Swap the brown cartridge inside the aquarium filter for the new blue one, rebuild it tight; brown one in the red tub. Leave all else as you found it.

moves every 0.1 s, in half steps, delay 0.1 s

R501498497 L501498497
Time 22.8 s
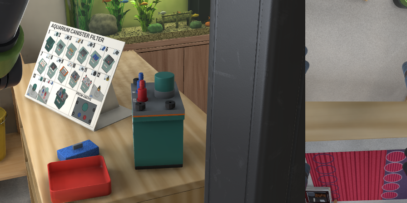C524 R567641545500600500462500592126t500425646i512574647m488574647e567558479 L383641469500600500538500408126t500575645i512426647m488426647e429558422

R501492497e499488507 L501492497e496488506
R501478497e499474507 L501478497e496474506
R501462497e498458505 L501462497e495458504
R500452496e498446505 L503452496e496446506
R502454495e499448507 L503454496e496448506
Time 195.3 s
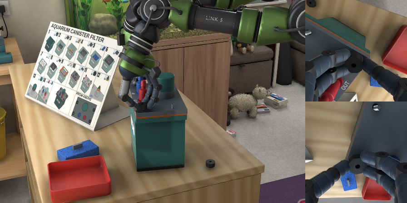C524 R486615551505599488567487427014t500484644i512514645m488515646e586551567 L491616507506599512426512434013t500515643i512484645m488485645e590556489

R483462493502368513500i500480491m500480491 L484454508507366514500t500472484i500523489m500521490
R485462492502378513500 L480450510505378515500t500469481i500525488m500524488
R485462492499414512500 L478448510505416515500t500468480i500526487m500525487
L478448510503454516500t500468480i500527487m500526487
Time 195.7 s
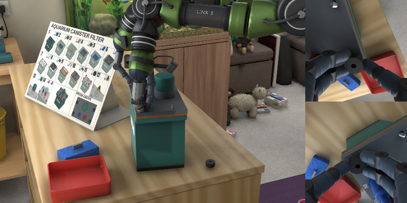C524 R485615551512599494598488487013t500484644i512514645m488515646e588554570 L492616507496599512487512402013t500515643i512484645m488485645e584550492

Rt500525487i500481491 Li500528486
Rt500521490i500484493m500483493 Lt500468479m500527486
Rt500523489i500482492m500481492
Rt500525487i500480491m500480491 L479452508
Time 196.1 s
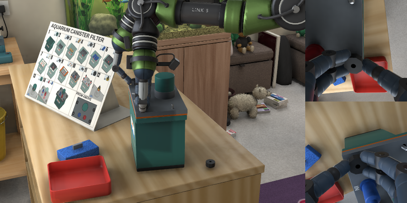C524 R485615551512599495599488499013t500484644i512514645m488515646e588554571 L492616507494599511499511401012t500515643i512484645m488485645e584550492

hold
hold
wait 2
R484460494497502512500t500513495i500490496m500489496 L476450509504502513500t500482492i500515494m500514494
R484460494497506512500t500501500i500499500m500499500 L474450510504506513500t500501500i500501500m500501500
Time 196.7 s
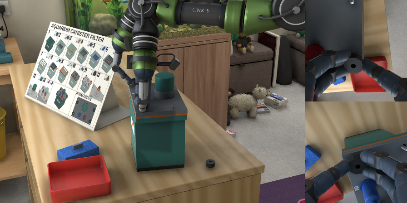C524 R485615551512599495599487500013t500484644i512514645m488515646e588554571 L492616507494599511499511401012t500514642i512484645m488485645e584550492

R484460494497518512500t500499500i500501500m500501500 L476450509504518513500t500501500i500499500m500499500
R484462494496536511500t500498500i500503500m500503500 L476454509502536514500t500502500i500498500m500497500
R485462496496568511500t500497500i500504500m500504500 L479462508502568513500t500502500i500497500m500496500
R485460496496598511500t500494500i500508500m500507500 L483468506501600511500t500502500i500496500m500496500
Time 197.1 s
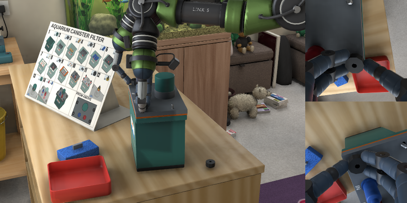C524 R485615551512599494599488492018t500481644i512516646m488517646e588554570 L492616507495599512492511401018t500518643i512482646m488483645e585550492

R483456497494622512500t500492500i500509500 L487474504499622507500t500502499
R479452497494632514500t500492501 L488478503499632507500
R473444495493636517500t500496501i500503501 L490484503498634505500
R466436494493634519500t500500501 L493488503498632505500t500502501i500498500m500497500
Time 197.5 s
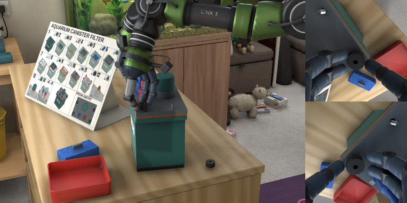C524 R487616551506599487572487432034t500473645i512525646m488524646e585551567 L491614508504599513431512428024t500521643i512479646m488480645e590556488

R461428492493624521500m500501500 L493488503496622506500t500503502i500497501m500497501
R457422490493610521500m500501501 L494488501498610505500
R454416487492594524500 L496488500498594505500t500502502m500498501
R454414487492564524500 L496486500501564506500t500502501
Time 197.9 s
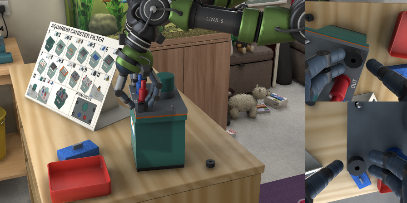C524 R487616551497599488514488402034t500474646i512525647m488525646e579544564 L490615508511599506402512486030t500523644i512476646m488477646e592557486

R452412488 Lt500502501i500499500m500499500
Lm500499500
Ri500502500 L495482503501504506500m500499500
Lt500501500
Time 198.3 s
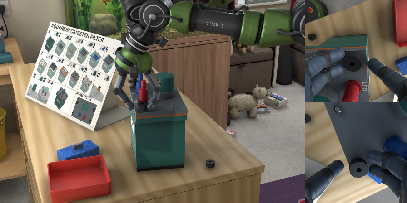C524 R487616551495599489492489401034t500474646i512524647m488525647e577542563 L490615508512599504401511507032t500525645i512475647m488476646e592558485

Ri500501500
Rt500501500i500499500m500498500 Lt500499500i500501500m500501500
Rt500505500i500495500m500494500 L495482503t500495500i500505500m500505500
L496482502501498506500
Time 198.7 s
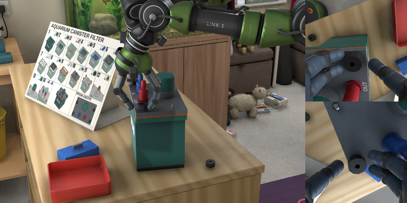C524 R486615551494599489492489401031t500475646i512524647m488523647e577542563 L490615508512599504401511508031t500525646i512476647m488476646e592558485

R455418489494496525500t500505500i500495500m500494500 L496482502503494505500t500495500i500505500m500505500
R455420489494490525500t500505500i500495500m500494500 L497482504503490505500t500495500i500505500m500505500
R455422490494480525500t500505500i500495500 L496482502503480505500t500495500i500505500m500505500
R457428490496468524500t500506498i500496498m500495498 L496482502501468506500t500495498i500504499m500503499
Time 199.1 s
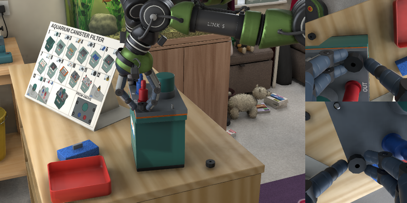C524 R486615551495599489495489401020t500480646i512518647m488517647e577542563 L491615507511599505401511504021t500519646i512481647m488482647e593558485

R463436491497442521500t500515494i500489496m500488495 L496482500500444504500t500484493i500513495m500512495
R468444493498412519500t500521490i500484494m500483493 L496482500503414505500m500512495
R472450493499388516500t500519491i500485494m500485494 L493478499503388505500
R477454493501374515500t500520491i500485494m500485494 L494474501503374507500t500481491i500515494m500514494
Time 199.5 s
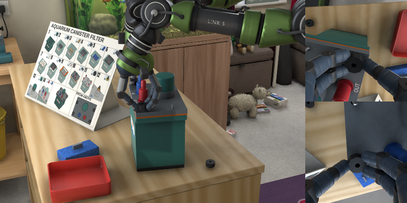C524 R486615551500599487536488408014t500484644i512516646m488514646e582547565 L491616507509599509407512464015t500516644i512484646m488484645e592558486

R480458494502370513500i500484494m500484494 L490470503504370509500t500477487i500519492m500518492
R481460493502368513500t500520490i500484493m500484493 L488466503505368511500t500474485i500521491m500520491
R483462493501370511500t500521490i500483493m500483493 L486460507506368513500t500474485i500521490
R483462493501370511500 L482452509507368514500t500472484i500523489m500522490
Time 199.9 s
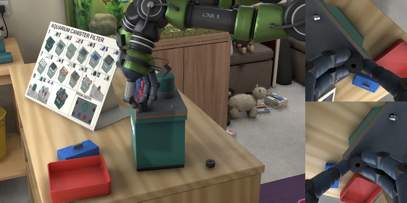C524 R485615551509599490588488454014t500484644i512516646m488514646e587553568 L491616507501599514454512412013t500515643i512484645m488485645e588554490

R483462493502394513500m500484493 L478448510505392515500t500470482i500525488m500524488
R482462495500432513500 L478448510505432515500t500469481i500526488m500525488
Rt500519491i500483493 L476448509i500526487m500526487
Lt500469481
